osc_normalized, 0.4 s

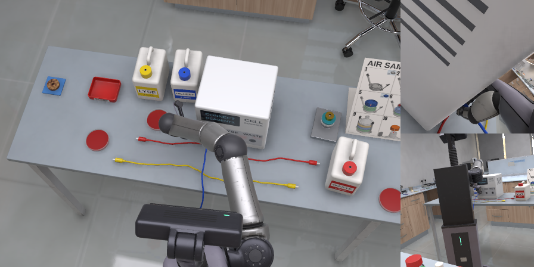R 534 -144 925, 14 -18 -97, -40 -91 11, 9, tips 9 25 104, 17 47 106, 3 47 106, -11 43 103. Base. Camera -195 -32 2538, 42 -5 -91, -23 -97 -6

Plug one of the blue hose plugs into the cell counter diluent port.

[-0.011, 0.005, -0.003, 0.000, 0.000, 0.000, 1.00, -0.003, -0.029, 0.015, 0.003, 0.016, 0.006, 0.001, 0.010, 0.004, -0.003, 0.018, 0.004, 0.000, 0.000, 0.000]
